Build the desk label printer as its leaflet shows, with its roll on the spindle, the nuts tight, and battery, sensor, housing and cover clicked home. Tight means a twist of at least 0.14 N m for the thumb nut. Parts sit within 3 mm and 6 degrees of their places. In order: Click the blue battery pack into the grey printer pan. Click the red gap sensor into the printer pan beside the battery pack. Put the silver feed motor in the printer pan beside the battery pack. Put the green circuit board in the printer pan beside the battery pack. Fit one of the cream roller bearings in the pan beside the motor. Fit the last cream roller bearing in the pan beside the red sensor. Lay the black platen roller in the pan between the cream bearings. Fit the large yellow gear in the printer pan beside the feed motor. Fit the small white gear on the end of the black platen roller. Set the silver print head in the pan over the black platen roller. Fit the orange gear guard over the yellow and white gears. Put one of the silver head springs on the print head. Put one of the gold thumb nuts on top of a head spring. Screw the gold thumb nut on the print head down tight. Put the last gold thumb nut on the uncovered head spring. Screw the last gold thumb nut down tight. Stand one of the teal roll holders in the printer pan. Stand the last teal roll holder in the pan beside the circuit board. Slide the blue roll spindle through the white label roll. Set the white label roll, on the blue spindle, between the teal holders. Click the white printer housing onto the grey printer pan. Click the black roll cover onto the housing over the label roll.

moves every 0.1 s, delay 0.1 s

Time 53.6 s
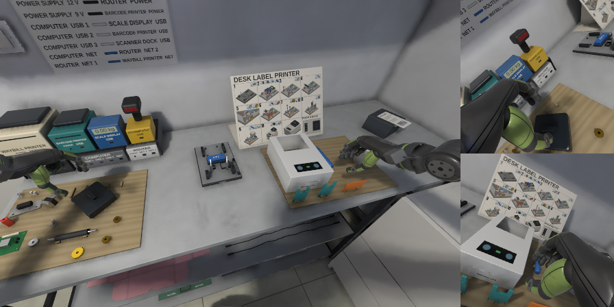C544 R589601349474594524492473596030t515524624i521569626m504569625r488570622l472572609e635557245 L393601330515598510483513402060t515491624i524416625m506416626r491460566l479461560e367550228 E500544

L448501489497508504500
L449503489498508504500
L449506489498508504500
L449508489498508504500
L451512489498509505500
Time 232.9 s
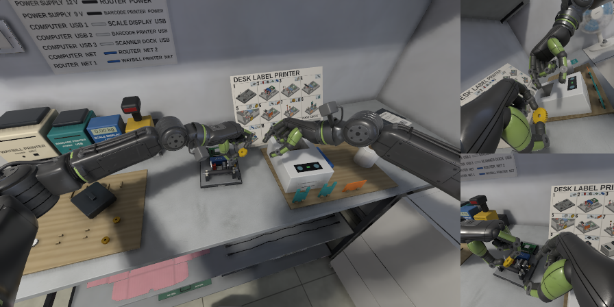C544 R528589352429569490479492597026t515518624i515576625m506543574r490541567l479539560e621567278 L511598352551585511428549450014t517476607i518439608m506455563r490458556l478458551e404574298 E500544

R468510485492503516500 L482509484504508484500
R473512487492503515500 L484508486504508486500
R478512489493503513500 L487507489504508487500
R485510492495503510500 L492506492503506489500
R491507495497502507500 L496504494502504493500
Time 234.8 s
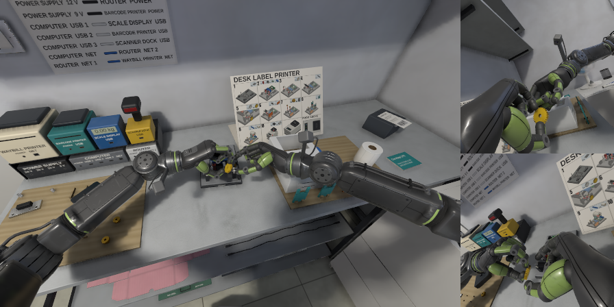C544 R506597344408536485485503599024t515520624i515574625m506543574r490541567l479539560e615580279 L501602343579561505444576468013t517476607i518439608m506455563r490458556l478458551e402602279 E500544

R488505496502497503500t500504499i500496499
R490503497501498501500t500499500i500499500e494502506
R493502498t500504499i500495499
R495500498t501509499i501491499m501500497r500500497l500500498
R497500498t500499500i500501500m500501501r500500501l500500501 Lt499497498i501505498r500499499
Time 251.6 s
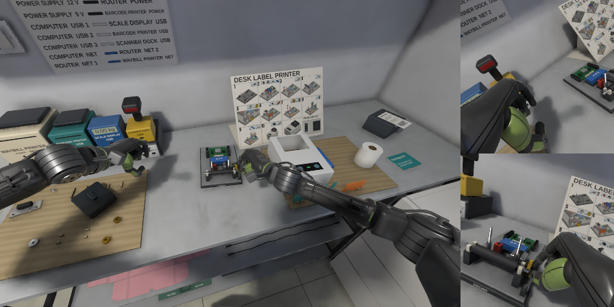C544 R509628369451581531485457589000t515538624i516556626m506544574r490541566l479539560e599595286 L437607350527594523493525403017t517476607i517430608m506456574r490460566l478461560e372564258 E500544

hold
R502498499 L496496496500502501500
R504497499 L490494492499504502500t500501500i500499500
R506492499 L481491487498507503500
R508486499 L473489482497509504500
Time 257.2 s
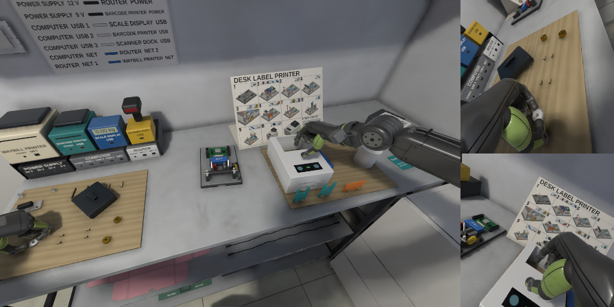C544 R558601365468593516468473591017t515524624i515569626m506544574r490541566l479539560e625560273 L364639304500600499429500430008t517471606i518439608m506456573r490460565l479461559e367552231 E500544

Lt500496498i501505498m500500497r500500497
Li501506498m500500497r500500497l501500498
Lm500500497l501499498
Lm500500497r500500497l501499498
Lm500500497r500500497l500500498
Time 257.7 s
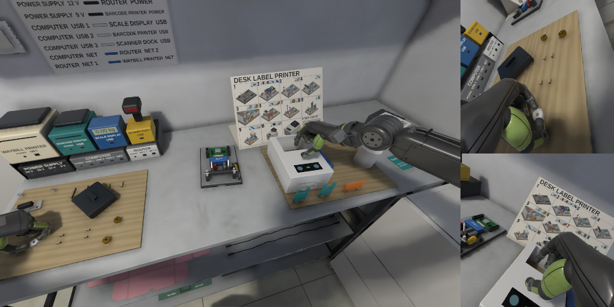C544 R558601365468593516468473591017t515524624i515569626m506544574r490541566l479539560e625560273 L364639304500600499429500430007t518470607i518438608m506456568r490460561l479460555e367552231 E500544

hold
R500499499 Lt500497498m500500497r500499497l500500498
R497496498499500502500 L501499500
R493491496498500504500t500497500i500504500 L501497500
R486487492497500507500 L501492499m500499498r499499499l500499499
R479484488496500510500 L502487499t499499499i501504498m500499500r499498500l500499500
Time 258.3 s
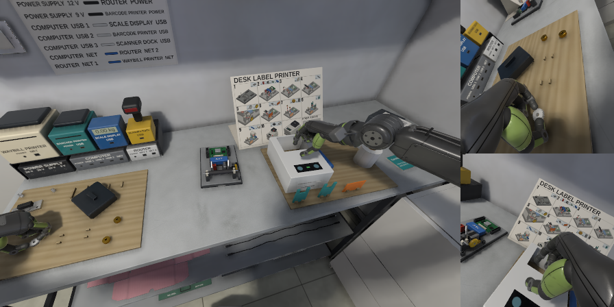C544 R556599364465593515469474591018t515524624i515569626m506544574r490541566l479539560e625559273 L364639304500600499429500430007t518470607i518438608m506456564r491459557l479460552e367552231 E500544

R471483484495499513500 L505479500501501499500m500500502r499499501l500499501
R464483481494499515500 L509471500502502498500m500500503r500500502l500500502
R460487479494500515500e498500504 L513463501503503497500m500501503r500501502
R458491478495500515500e496502506 L519458503504504496500
R457495477495500515500e495505508 L524456504505504494500
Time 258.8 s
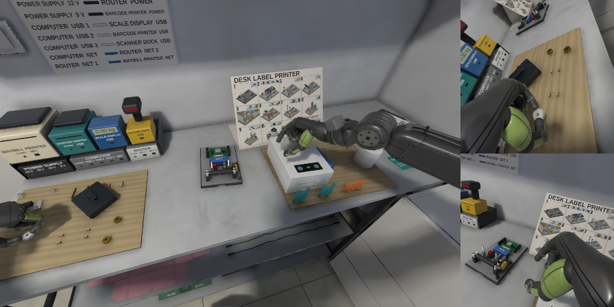C544 R538591355444583506474476594022t515521624i515573626m506544574r490541566l479539560e625559274 L367626305503600502427504432008t518470607i518438608m506456566r490458559l478459553e368549225 E500544

R457498477495500514500 L529457505505505493500
R456500477495500514500 L535461506505505493500
R456501477496500515500 L540465507506505493500r500500501
R457505477496500515500 L545472509506506492500t500498499i501505498r500499500
R457507478495500515500 L547477509506506492500m500499499
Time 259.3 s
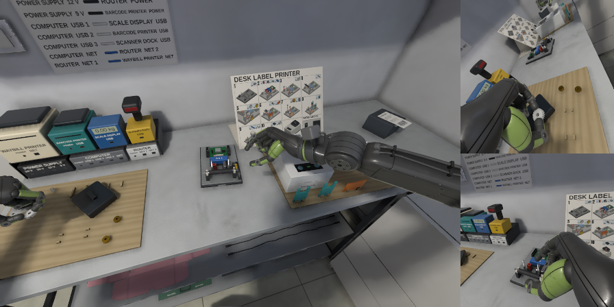C544 R513589343424565499480478596022t515521624i515573626m506544574r490541566l479539560e620566280 L385604308515598511423519440007t518470607i518438608m506457567r490459559l478459554e369547220 E500544

R459510479495501516500 L549483510506506492500t500499499i501504498
R462511480496501516500 L550487510505506492500i500504498
R469512482497501515500 L552491510505506491500t499498498i500505498
R476511486497500513500 L553495511505506491500i500504498r500500499
R484509490498500509500 L553498511505506491500t500498498
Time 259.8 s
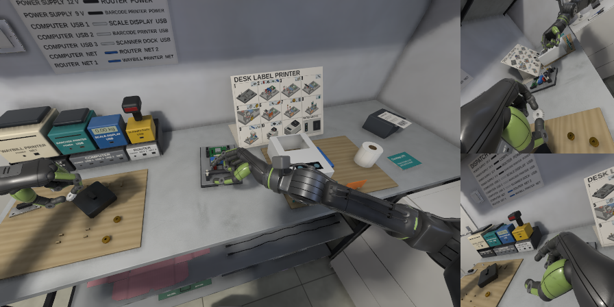C544 R492593332410543494485481597022t515521624i515573626m506544574r490541566l479539560e608593281 L409595314530594518421535450008t518470607i518439608m506456566r490458559l478459554e368549224 E500544

R490506494499501506500 L552500511505505491500t500497498i501505497m500500499l500500499
R496503497 L552503511505505491500i501506497m500500498r500499499
L553504511505506491500r500499498l500499498
L552505511505506491500m500500498
L551506510505506491500
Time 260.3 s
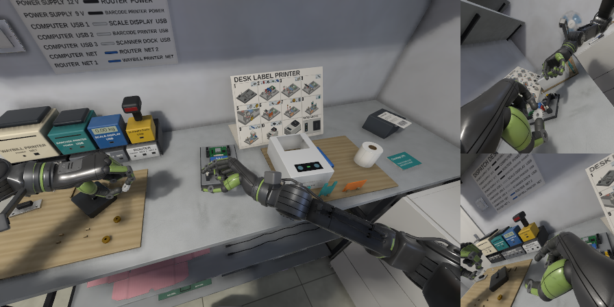C544 R485596329405531494488482598022t515521624i515573626m506544574r490541566l479539560e602603277 L442596321549584522424554464008t518470607i518439608m506456564r490457558l478459553e368554239 E500544

L544506509504506491500
L537505507503505491500
L534505506503504492500i501505497
L534507507504505491500t500499499i501504498m500500501
L534507507504505491500m500500502r500501502l501501501
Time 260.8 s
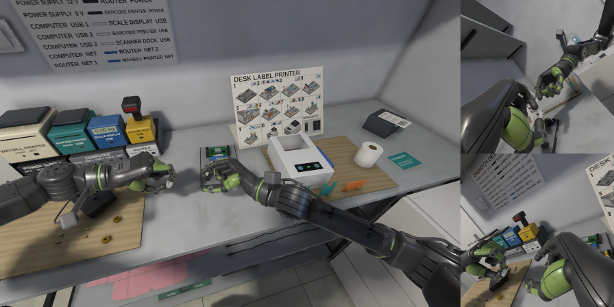C544 R485596329405531494488483598022t515521624i515573626m506544574r490541566l479539560e602603277 L465599326564574521430568476008t518470607i518439608m506456563r490457557l478458552e371565256 E500544

L527506505502504493500m500500503l501501502
L517503503502503495500m500500503r500501503e511523508
L508501500
L502500499
hold
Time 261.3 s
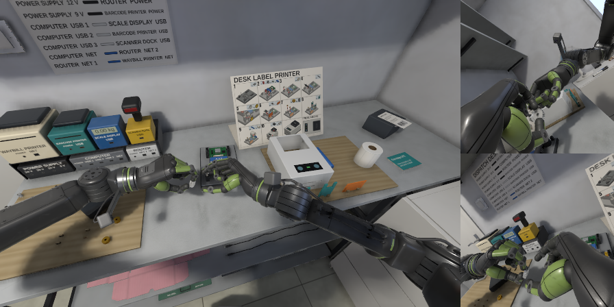C544 R485597329405531494488482598022t515521624i515573626m506544574r490541566l479539560e602603276 L477603328574565519437576484008t518470607i518439608m506456567r490459560l479459554e377580263 E500544

hold
hold
Lt499499498m500501501l500500501
hold
R500498499
hold
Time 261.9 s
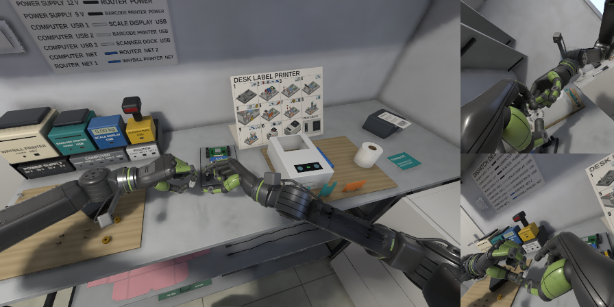C544 R485597329405531494488483598022t515521624i515573626m506544574r490541566l479539560e602603277 L477603328574565519437576484008t518470606i518439608m506456568r490459560l478459554e377580263 E500544

hold
hold
R498500499501499500500
R494501499501498501500t500501500i499498500
R490502500501498501500t500506499i500495499m500500499l500500499
R488503500502498501500t500504500i500496500m499500500l500501500
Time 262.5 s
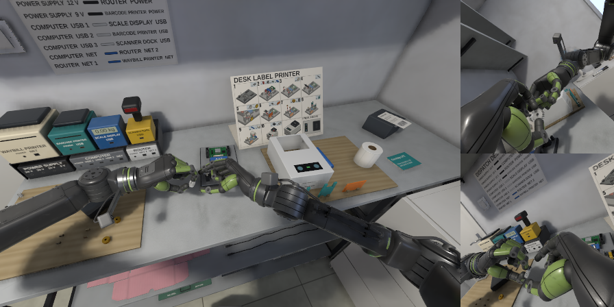C544 R483597329405531493486482597021t515522624i515572626m506544574r490541566l479539560e601603277 L477602328574565519437576484008t518470606i518439608m506457568r490459560l478459554e377580263 E500544

R489503499502498501500t501505499i501495499m500500499l500500499
R491503498t500498500i500501500m500500501l501500500
R493502498t500504499i500495499m500500499r500500499
R496501498t500497501i499502501m500500501r500499500
R499499499t500503500i500496500m500500499
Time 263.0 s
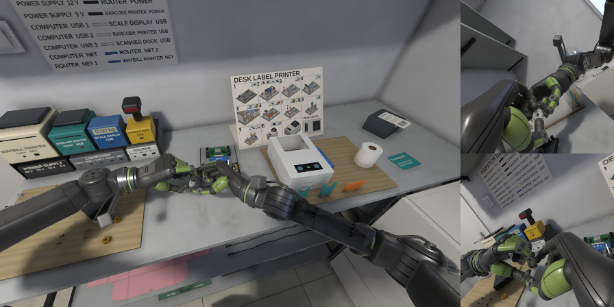C544 R477599329405530491485480597013t515527623i516567625m506544574r490541565l479539559e596606279 L477602328574565519437576484008t518470606i518439608m506457568r490459560l478459554e377580263 E500544

Rt500498501i500502501m500500501r500500501
Ri500501500
Rt500504500i500495500
Rt500505500i500494500
Rt500505500
Rt500504500i500498500
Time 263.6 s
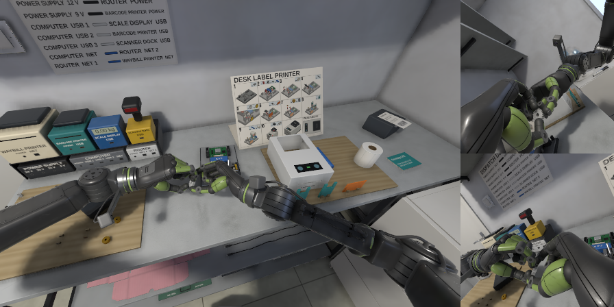C544 R477599329405530491485480597009t515529624i515564626m506543574r490540566l479539559e595606279 L477603328574565519437576484008t518470606i518439608m506457568r490459560l478459554e377580263 E500544

Rt500501500i500496499
Rt500506498i501491497m500500498r500500498l500500499
Rt501511497i502486496m500500497r500500497l500500497
Rt501513496i502485495m500500497
Rt501513496m500500497r500500497l501500497
Rm500500497r500500497l501500498 Lt500499500i500503499
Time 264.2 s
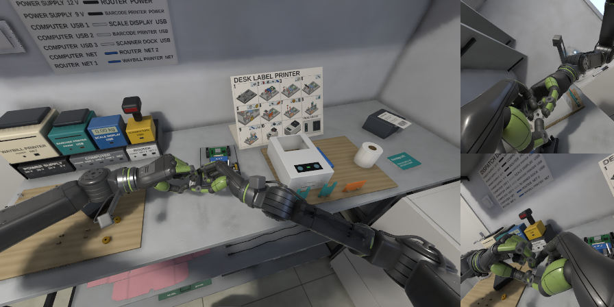C544 R477599329405530491485480597007t515531624i515561625m506544572r490540564l479539557e595606279 L477603328574565519437576484008t518470606i518439608m506457568r490459560l478459554e377580263 E500544

Rm500500497l501500498 Li500501500
Rm500500497r500500497l500500498 Lt500501500i500499500
R501499499 Lt500504501i500496500
Rm500500497r500500497l500500498 Lt499506501i499494500
Lt499505500i499491500m500500503r500500502l500500502
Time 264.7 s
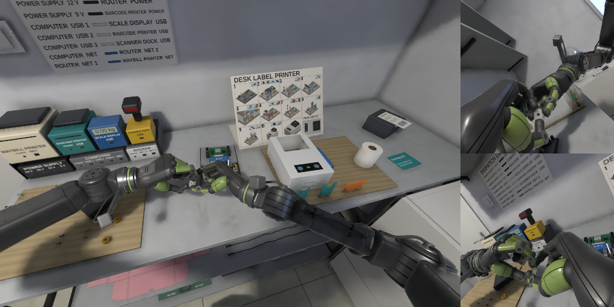C544 R477599329405530491485480597007t515531624i515561625m507544568r491540560l479539554e595606279 L477603328574565519437576484009t518471607i518438608m506457568r490459560l478459554e377580263 E500544

Rm500500497r499501498l500501498 Lm500500504r500500503
Lt500501499i500497499m500500505
Lr500500502l500500502
Rt502513496m500501498r500501499l500501499 L499497498m500500502r500500502
L496494497
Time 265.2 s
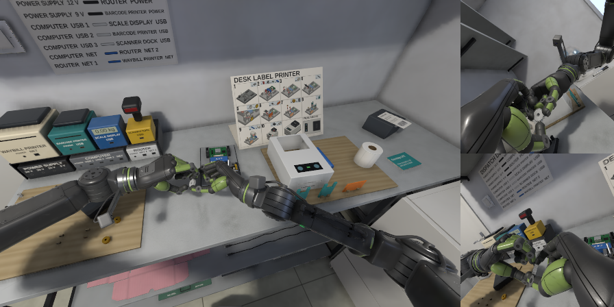C544 R477599329405530491485480597007t515531624i515561625m507544564r490541557l479540552e595606279 L477602328574565519437576484018t517477607i517430607m506457573r490459563l478460557e377580263 E500544

L493490497r500500502e497499493
Rr500502499l500501500 L491486497r500501501l501501501e497501491
R501496499 L490483497499498501500r500501501e495496490
R502491500500500499500 L490483498498496502500t500499500r500501501l501501501e493490490
R504486502502500497500 L490485501497493503500i500501500e493488490
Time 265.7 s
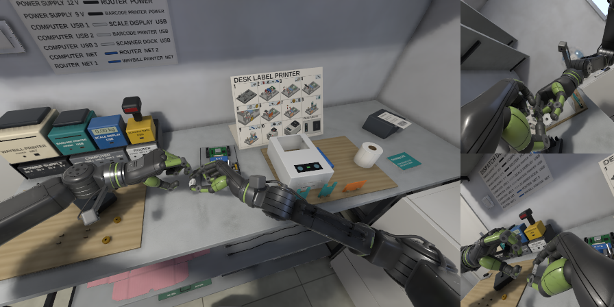C544 R477598329405530491485480597007t515531624i515561625m507545563r490543556l478542551e595606279 L472596327573566520437575481018t517477607i517430607m506457574r490459566l479460559e375578259 E500544

R506482505504501494500 L490488504497489505500e494487491
R511479510505502491500 L489493507495487506500e493485491
R515479514507502489500 L487495509494485507500e493480493
R519480517508503487500 L486496510493484507500
R522483520508504485500 L484496510493484506500
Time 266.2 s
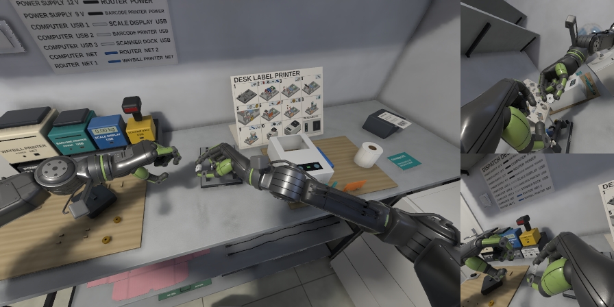C544 R482589334411545498484473595007t515531624i515561625m507545563r490543556l478542551e599595287 L465592332559575529436566460017t517476607i517431607m506457574r490460566l479461559e372570254 E500544

R523487522509504485500e513463511 L483496511493485505500
R523491523509503486500e511467508 L483497511492485504500
R525497524508504486500 L482498512491484503500
R526505525509505485500 L481498513491484503500
R525514524509505485500 L480500514491484503500
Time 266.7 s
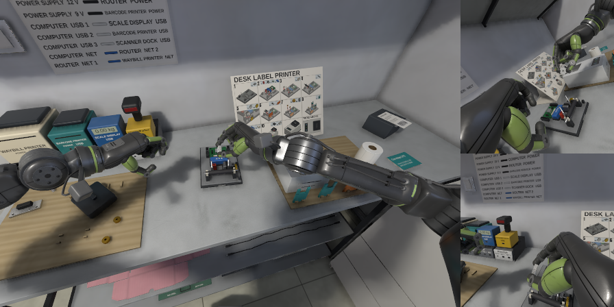C544 R495586348427567513482463591007t515531624i515561625m507545563r490543556l478542551e606578291 L454592339544584532447553434017t517476607i517431607m506457574r490460566l479461559e370559252 E500544

R523523522509506486500 L480502514491483502500
R520532519509506488500 L481506513491483502500
R516541514508505489500 L483509512491483501500
R513545510506504491500e496521493 L485513511491483500500
R510546508505504492500e494523492 L486517509491484500500
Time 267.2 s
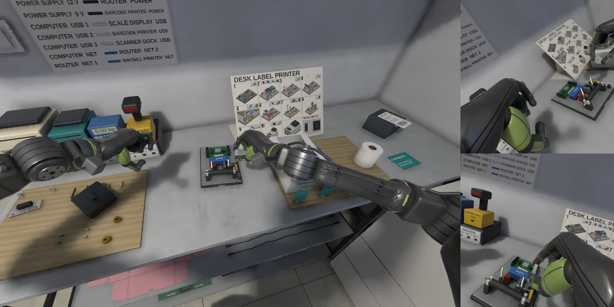C544 R507604360447579531481453586007t515531624i515561625m507545563r490543556l478542551e606581289 L443596346532591528470538412017t517476607i517431607m506457574r490460566l479461559e370559254 E500544

R507542505504503494500e492524492 L488519508492485499500
R504536502503502496500e493522492 L491520506494487499500
R503525501502502498500e495516494 L494516504495491499500
R502514500501501499500 L497511502497494500500
R501506499 L499506500498497500500
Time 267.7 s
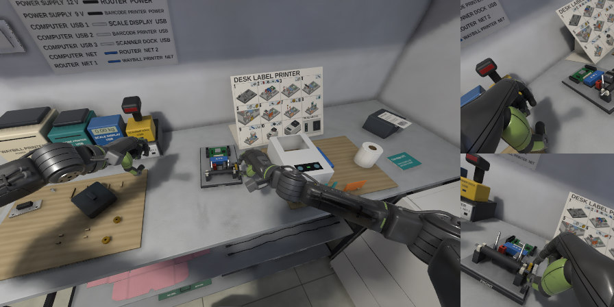C544 R510622363455581538481450584007t515531624i515561625m507545563r490543556l478542551e603592285 L437605350528593523491527404017t517476607i517431607m506457574r490460566l479461559e371562258 E500544

hold
hold
R500499499
R499499499
R499499499
R499499499501501500500
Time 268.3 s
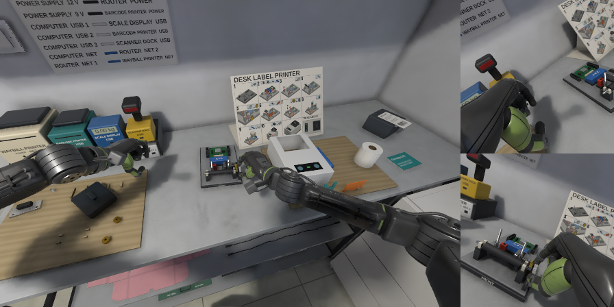C544 R509624363456581538481450584007t515531624i515561625m507545563r490543556l478542551e603593285 L437607350527594522493525403017t517476607i517431607m506457574r490460566l479461559e372563259 E500544

hold
R500500499
hold
R501499499
hold
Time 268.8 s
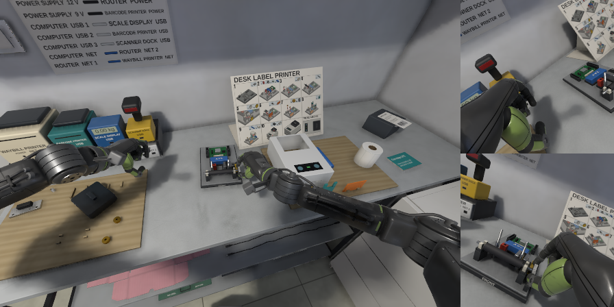C544 R509624363456581539481449584007t515531624i515561625m507545563r490543556l478542551e602594285 L437607350527594522493525403017t517476607i517431607m506457574r490460566l479461559e372563259 E500544

R500499499500499501500
R499499498499499501500
R499499498
R499499499
hold
R500500499
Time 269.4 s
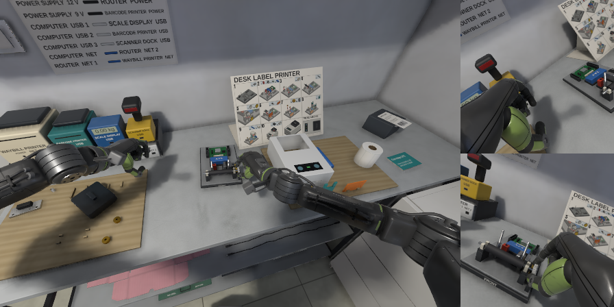C544 R508624363455581538481450584007t515531624i515561625m507545563r490543556l478542551e602594285 L437607350527594522493525403017t517476607i517431607m506457574r490460566l479461559e372563259 E500544

hold
hold
R501500499
hold
R500500499
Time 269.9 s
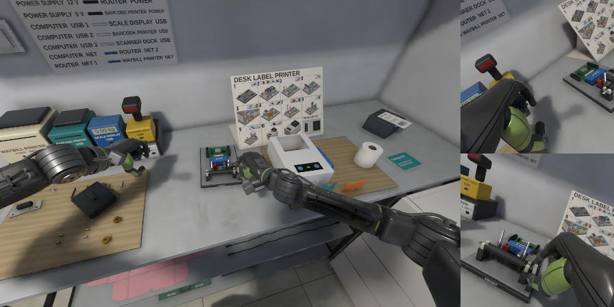C544 R508625363455581538481450584007t515531624i515561625m507545563r490543556l478542551e602594285 L437607350527594522493525403017t517476607i517431607m506457574r490460566l479461559e372563259 E500544

hold
Rt500513496
hold
hold
R501499499500500501500
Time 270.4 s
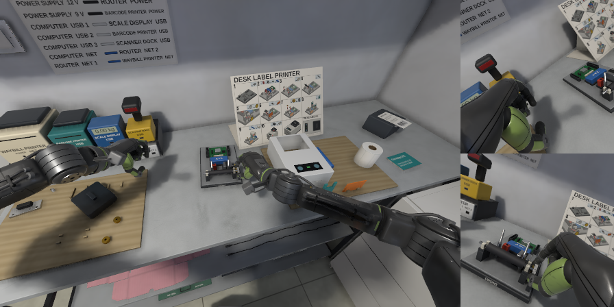C544 R508625363455581538481450584007t515531624i515561625m507545563r490543556l478542551e601595285 L437607350527594522493525403017t517476607i517431607m506457574r490460566l479461559e372563259 E500544

R501498499500500502500
R501498499500500503500
R501498500500500503500
R501499500500500502500
R500499499500500502500
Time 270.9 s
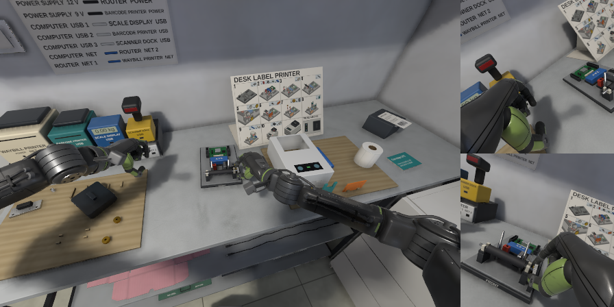C544 R508625363452579538483450585007t514531624i515561625m507545563r490543556l478542551e602595284 L437607350527594522493525403017t517476607i517431607m506457574r490460566l479461559e372563259 E500544

hold
hold
hold
R500499499500500501500
R500499499500500503500
R500499499499500504500
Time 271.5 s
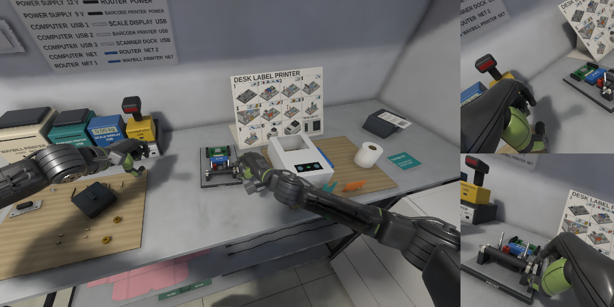C544 R507625363450578537484449585007t514531624i515561625m507545563r490543556l478542551e602596283 L437607350527594522493525403017t517476607i517431607m506457574r490460566l479461559e372563259 E500544

Rt503513497i502487496
hold
hold
Rt502507498i501493498
R501499499t500500499i500499500
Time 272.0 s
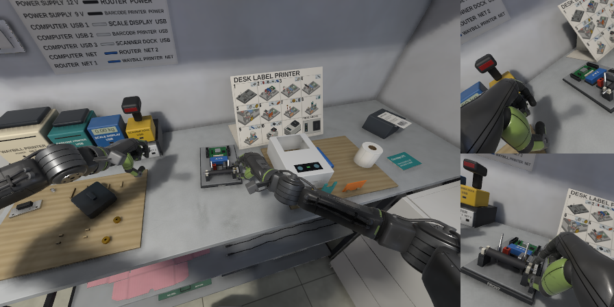C544 R507625363448577537486450585007t513531624i515561625m507545563r490543556l478542551e602597283 L437607350527594522493525403017t517476607i517431607m506457574r490460566l479461559e372563259 E500544

R504499499t500498500i500502500
R507499500t502502500i500498499m500499512r500497510l501497509
R510500501t502508499i501492498m500499510r500497509l501497508
R511501501t503514497i502487496m500500505r500499504l501499503
R508501500t501515496i502486496m500500497r500500497
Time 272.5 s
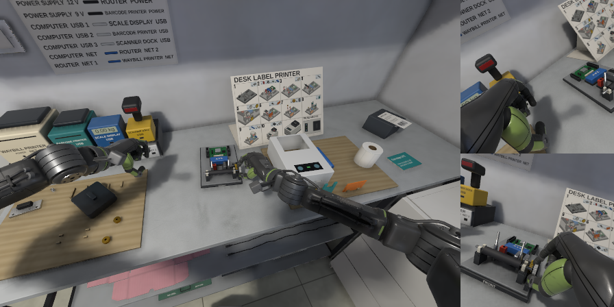C544 R510625363448577537486450585008t514530624i515562625m507543571r490540563l479539557e603596282 L437607350527594522493525403017t517476607i517431607m506457574r490460566l479461559e372563259 E500544

R505500500r500500497
Rm500500497r500500497l500500498
Rm500500497r500500497l500500498
R500499499m500500497l500501498
Rm500500497r500501497l500501498
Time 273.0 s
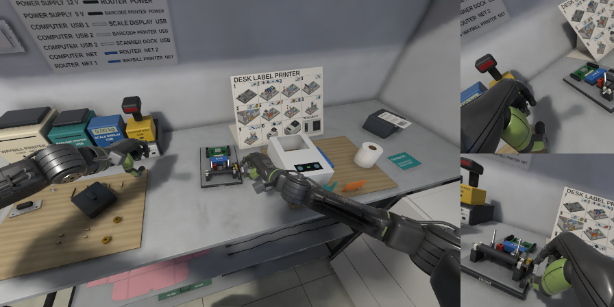C544 R512625363448577537486450585007t514531624i515561625m507544567r490540559l479540554e604596281 L437607350527594522493525403017t517476607i517431607m506457574r490460566l479461559e372563259 E500544

R500499499
Rm500501498l500501498
hold
Rm499501498r499501499
hold
R499498499501500499500
R497497499501500497500
R496497498501500496500
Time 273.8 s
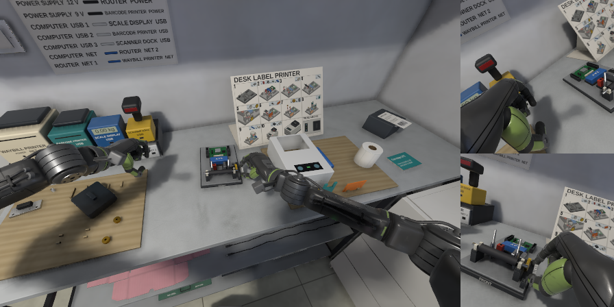C544 R512625363448577537486450585007t514531624i515561625m506545562r490542556l478541551e604596281 L437607350527594522493525403017t517476607i517431607m506457574r490460566l479461559e372563259 E500544

R495497498501500496500
R496497499500500496500
R497497499500500497500
hold
R500498499
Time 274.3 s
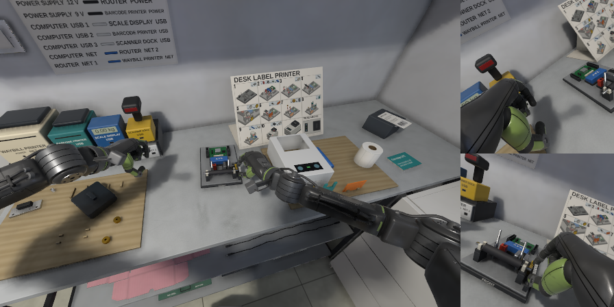C544 R509624363454580538482450585007t514531624i515561625m506545562r490542556l478541551e602595284 L437607350527594522493525403017t517476607i517431607m506457574r490460566l479461559e372563259 E500544

hold
hold
R500499499
R499499498
R499500498
R499500499e499497503
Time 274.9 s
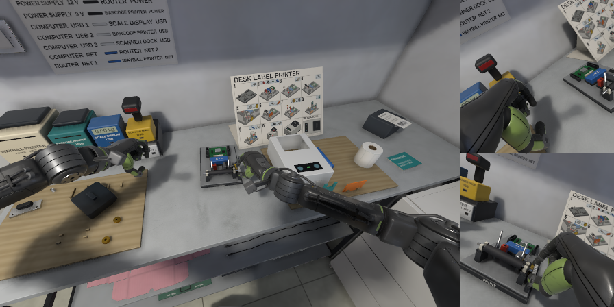C544 R509624363454580538482450584007t514531624i515561625m506545562r490542556l478541551e602595284 L437607350527594522493525403017t517476607i517431607m506457574r490460566l479461559e372563259 E500544

R500500499e500497502
R501500499
hold
hold
hold
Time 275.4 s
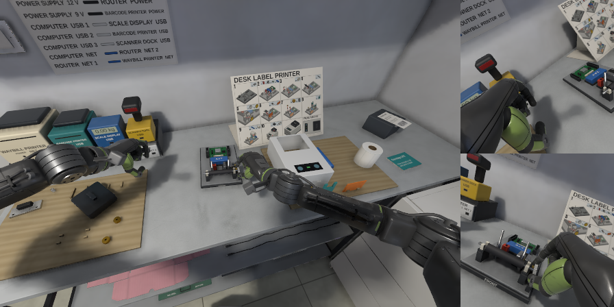C544 R508625363454580538482450584007t514531624i515561625m506545562r490542556l478541551e602594285 L437607350527594522493525403017t517476607i517431607m506457574r490460566l479461559e372563259 E500544

R500500499500500502500
R499499499500500504500
hold
hold
hold
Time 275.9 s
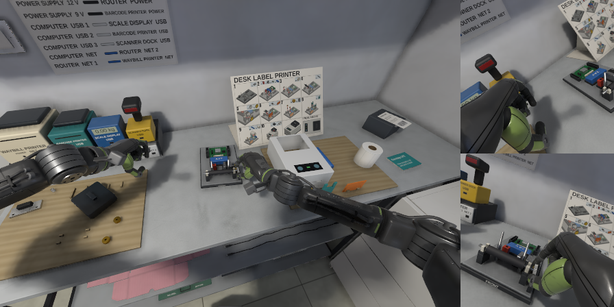C544 R508625363451579538483449585007t513531624i515561625m506545562r490542556l478541551e602596284 L437607350527594522493525403017t517476607i517431607m506457574r490460566l479461559e372563259 E500544

R500499499499500502500
R500499499499500504500
R500499499500500504500
hold
hold
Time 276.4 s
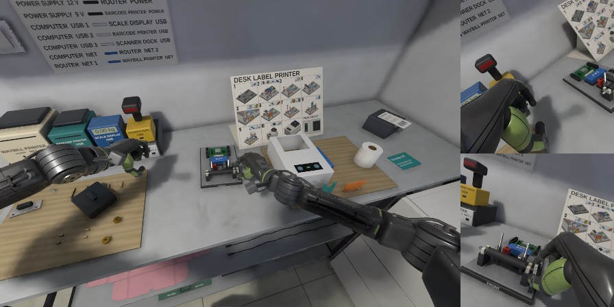C544 R507625363449577537485450585007t513531624i515561625m506545562r490542556l478541551e602597283 L437607350527594522493525403017t517476607i517431607m506457574r490460566l479461559e372563259 E500544

R500499499
hold
hold
R499499498
hold
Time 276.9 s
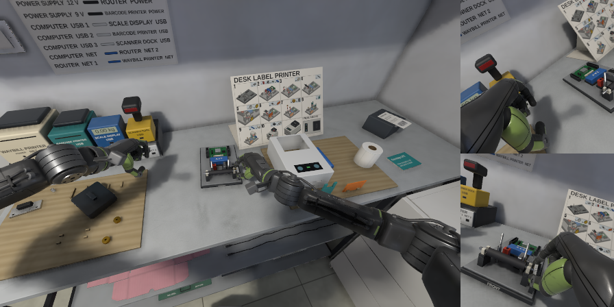C544 R507625363448577537486449585007t512531624i515561625m506545562r490542556l478541551e602597283 L437607350527594522493525403017t517476607i517431607m506457574r490460566l479461559e372563259 E500544

hold
hold
Rt502507498i501493498
Rt501500500i500499500
Rt500498500i500502500
Rt500496500i500504500
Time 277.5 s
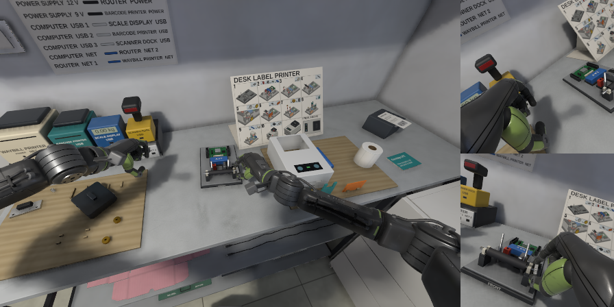C544 R507625362448577537486449585008t512531624i515562626m506545562r490542556l478541551e601597283 L437607350527594522493525403017t517476607i517431607m506457574r490460566l479461559e372563259 E500544

Rt501495500i500504500
Rt501496500
hold
Rt500497500
hold
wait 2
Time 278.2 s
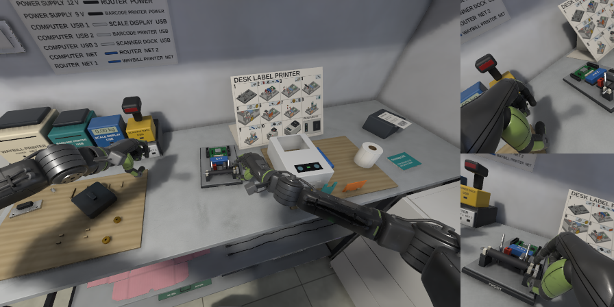C544 R507625362448577537486449585016t513525624i515567626m506545562r490542556l478541551e601597283 L437607350527594522493525403017t517476607i517431607m506457574r490460566l479461559e372563259 E500544

hold
R503499500
Rt499499501
Rt498499501
hold
Rt497499500
hold
R503498498
R504496497t496499499
